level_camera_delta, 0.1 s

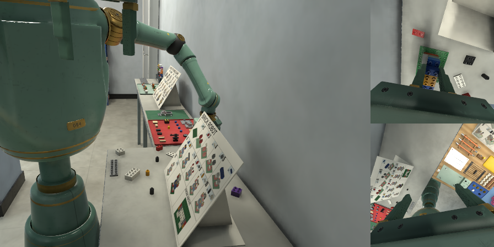R -131 39 429, 0 100 0, -56 0 -83, 110. L 116 484 1072, 0 100 0, -98 0 -21, 31. Base. Camera 567, 2 34 94, 100 -6 0

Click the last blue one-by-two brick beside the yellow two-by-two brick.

R502500501500500500500 L500507500500500500490 B500500500
